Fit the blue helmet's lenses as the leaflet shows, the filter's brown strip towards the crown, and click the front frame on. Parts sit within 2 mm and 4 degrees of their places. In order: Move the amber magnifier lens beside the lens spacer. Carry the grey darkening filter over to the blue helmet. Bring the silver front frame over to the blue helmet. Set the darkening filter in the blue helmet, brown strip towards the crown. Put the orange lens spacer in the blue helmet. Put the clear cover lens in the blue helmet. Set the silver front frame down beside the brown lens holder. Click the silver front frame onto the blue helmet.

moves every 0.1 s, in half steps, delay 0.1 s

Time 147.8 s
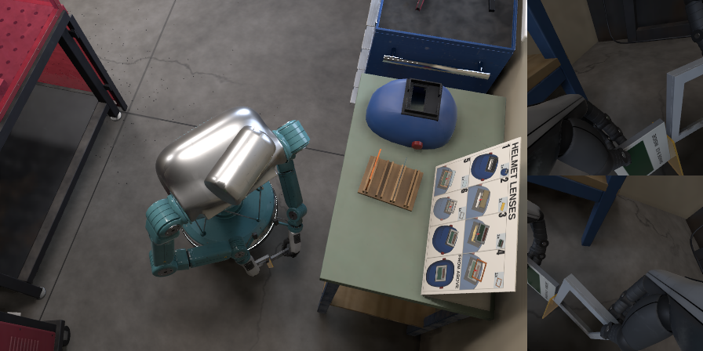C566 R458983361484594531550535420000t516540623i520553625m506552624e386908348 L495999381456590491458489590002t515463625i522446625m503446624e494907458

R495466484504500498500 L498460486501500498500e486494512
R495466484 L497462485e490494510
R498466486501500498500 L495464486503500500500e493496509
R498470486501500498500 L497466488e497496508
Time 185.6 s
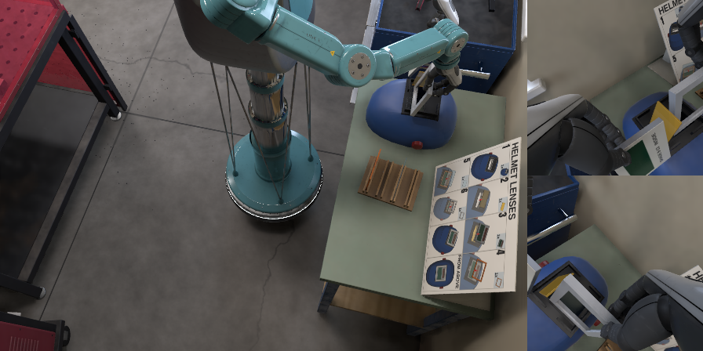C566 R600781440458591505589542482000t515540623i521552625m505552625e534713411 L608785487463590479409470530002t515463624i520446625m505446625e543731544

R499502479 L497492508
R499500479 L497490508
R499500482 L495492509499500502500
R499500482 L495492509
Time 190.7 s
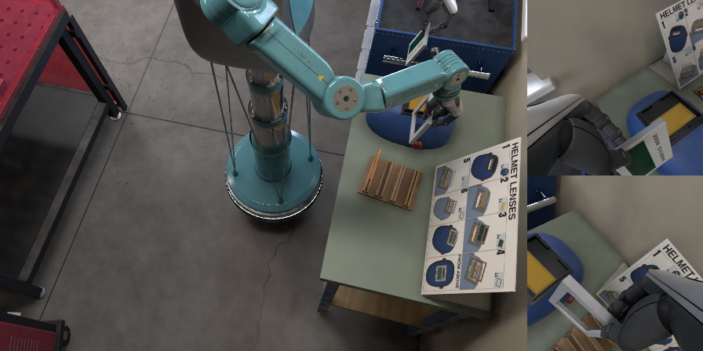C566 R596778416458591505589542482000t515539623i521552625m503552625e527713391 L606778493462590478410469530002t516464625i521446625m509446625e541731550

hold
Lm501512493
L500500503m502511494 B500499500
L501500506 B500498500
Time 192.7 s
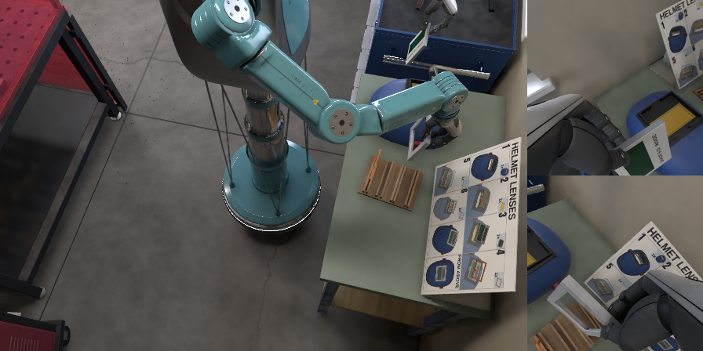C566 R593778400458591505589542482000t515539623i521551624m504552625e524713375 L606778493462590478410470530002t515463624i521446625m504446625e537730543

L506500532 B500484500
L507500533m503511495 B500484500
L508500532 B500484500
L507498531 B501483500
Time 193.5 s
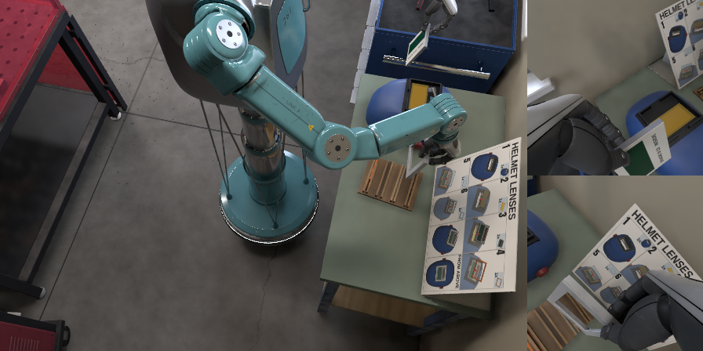C566 R590778386458591505589542482000t515539623i521551624m504552625e521713361 L606779492462590478410469530002t515463624i520446625m502446625e534727535

L507500533 B501484501
L508500532m503512493 B500484500
L507500531 B500484499
L505498529 B500484500
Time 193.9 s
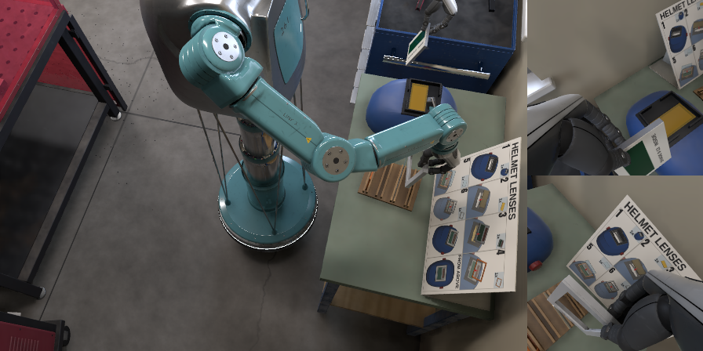C566 R589778379458591505589542482000t515539623i521551624m504552625e520713354 L606778492462590478410470530002t515463624i520446625m502446625e533726530

L505498529 B500485500
L506500528 B500486500
L506500528 B501487500
L505500526 B501487500
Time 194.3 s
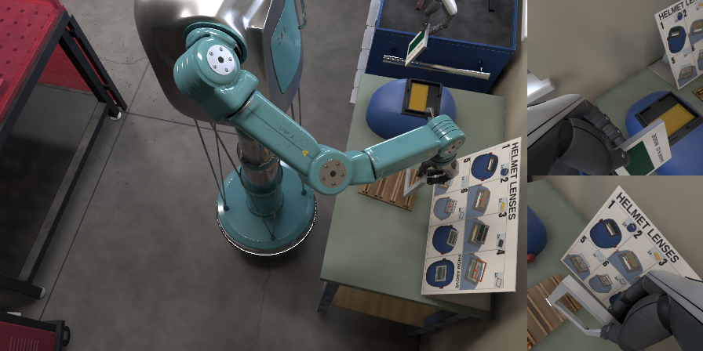C566 R587778372458591505589542482000t515539623i521551624m504552625e518713347 L606778492462590478410470530002t515463624i521446625m503446625e532724526

L504500524 B500488500
L504498521 B500489500
L504498521 B500489500
L504500521 B500490500
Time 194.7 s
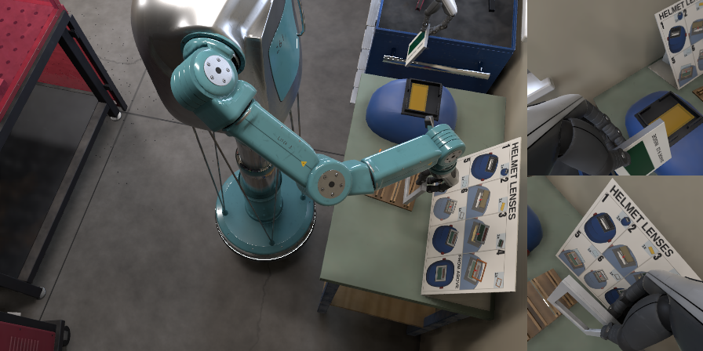C566 R586778367458591505589542482000t515539623i521551624m504552625e517713342 L606778492462590478410470530002t515463624i521446625m503446624e532723522

R500500500 L504500518 B500491500
L503500515 B501492500
L503500515 B501493500
L503500512 B500495500
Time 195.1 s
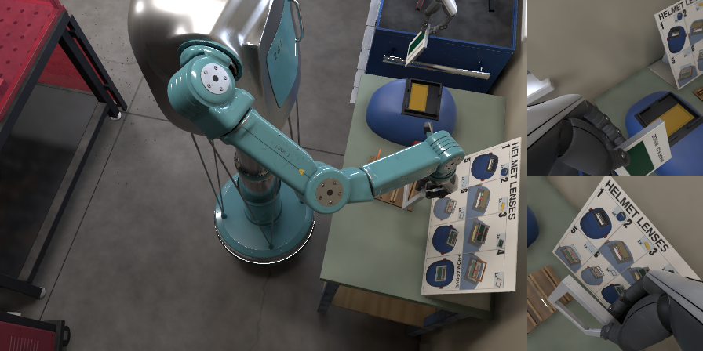C566 R585778363458591505589542482000t515539623i521551624m504552625e516713338 L606778492462590478410470530002t515463624i521446625m503446624e532722519

L503498510 B500496500
L501498508 B500496500
L501500506
B500498500
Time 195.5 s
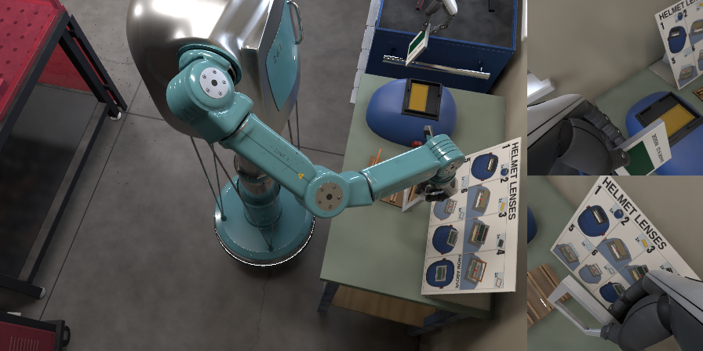C566 R585778361458591505589542482000t515539623i521551624m504552625e516713336 L606778492462590478410470530002t515463624i521446625m503446624e532721517

hold
hold
R496498499501498498500 L500500497501494498500
R492498497504498498500 L499500494501488498500
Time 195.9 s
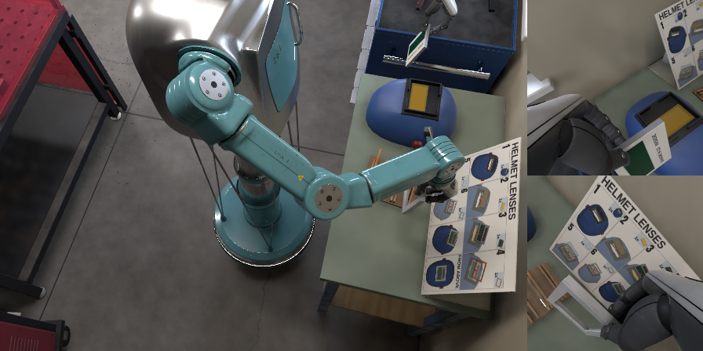C566 R585778360458591505589542482000t515539623i521551624m504552625e516713335 L606778492462590478410469530002t515463624i521446625m503446624e532721517

R486496495507496498500 L497500490502480497500
R481492493511494496500 L497502485505472494500
R473490486515492494500m501488493 L496502482506468492500
R467488484516490492500 L495500481506466492500
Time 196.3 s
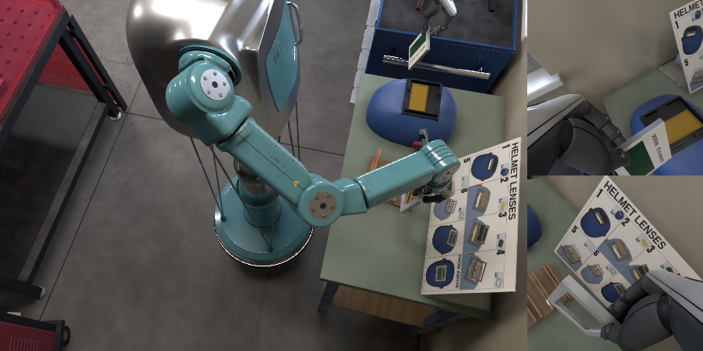C566 R582777359460591508590541486000t515539623i521551624m504552625e512714331 L606779490468592476405471516002t515463624i521446625m503446624e527724518

R467488484516488492500 L495502481505464494500m501513493
R465488486518488493500t505536480m503491495 L496502482505464494500
R467488484519488492500 L498504480506464492500
R467490484519488492500 L496504479508464493500m504511494
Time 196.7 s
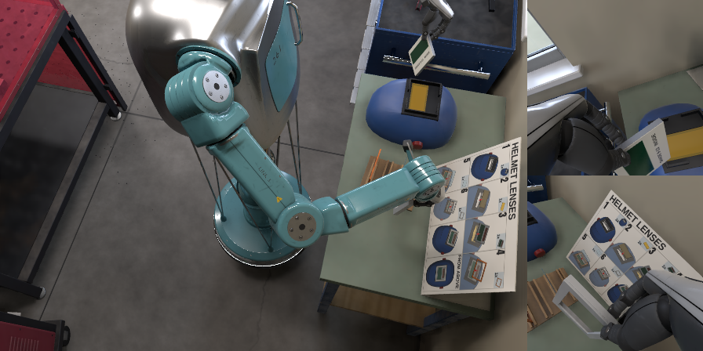C566 R575774356465592516593536499000t515539624i521552624m502551624e502716321 L605779485480594473403476489002t515463624i520446625m501447624e521728516

R465488483519488492500t504535480m502489494 L494504478506464495500
R464486485519488492500 L496502479505464494500
R467486484518488493500m501488493 L498502480506464492500t505462480m502513493
R467488484518488493500 L498504480506464492500
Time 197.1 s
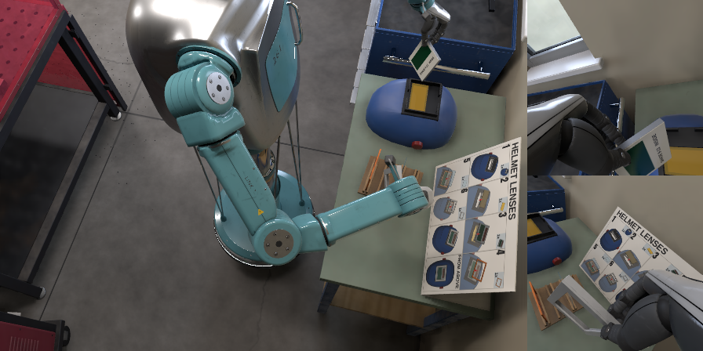C566 R568772353469592526595529512000t515539623i521551624m506552625e492716313 L605780481492596473409482463002t515463624i521446625m504446625e517733510

R465490483519488492500m498486492 L499504479506466492500
R463490482519488492500m497485491 L496504479508466493500i499523488m500514492
R465490483519488492500 L495502481508464493500
R467490484518488493500t505536480m498487492 L496502479506464492500
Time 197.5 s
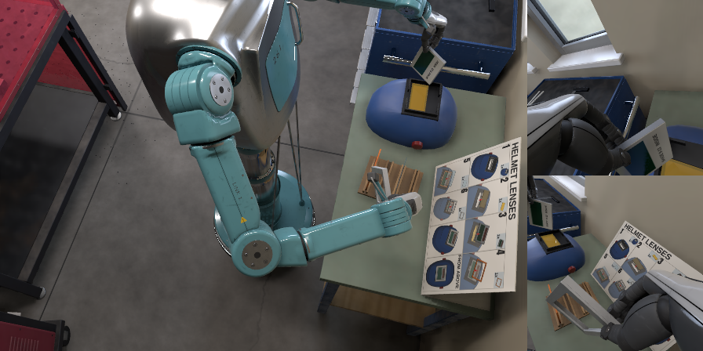C566 R560769350472589535595521524000t515539623i521551624m507552624e482714308 L605781477504597477421489440002t515463624i521446625m506446625e515737501

R467490484518488493500m500489494 L496504479505464494500t506462479m497515491
R467490484519488492500 L498504480506464495500
R468490486519488492500 L498502480508464493500e514500465
R470490487516490492500m503492496 L497502478508466493500e520494475
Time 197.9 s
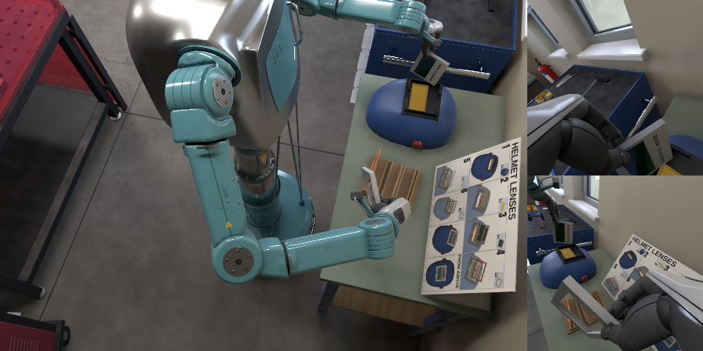C566 R553767347474586544593511534000t515539623i521551624m502551624e474713305 L604782473514598484440496420002t515463624i520446625m508446624e515740490

R471492488515490494500 L498504480506466492500e524492476
R476494489511492496500 L498504480505468494500e524490476
R485496491508494496500m502489494 L499500484504476495500e520494478
R492498494507496498500 L500498490502486497500
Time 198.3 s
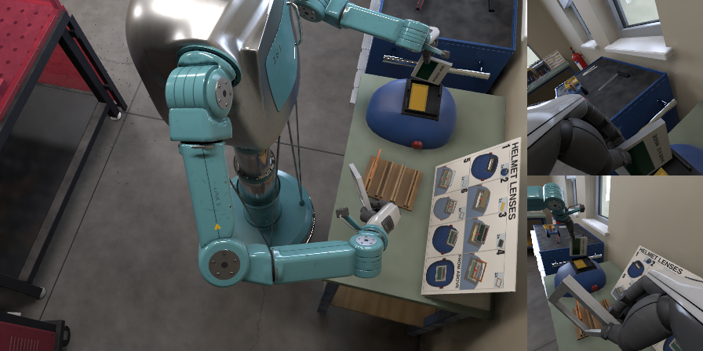C566 R547765345475582551591502542000t515539623i521551624m504552625e469712303 L604782469523597494462503408002t515463624i520446625m508446624e519738485

R494500498 L499500494501494498500
Rm500488493
Lm498516491
hold
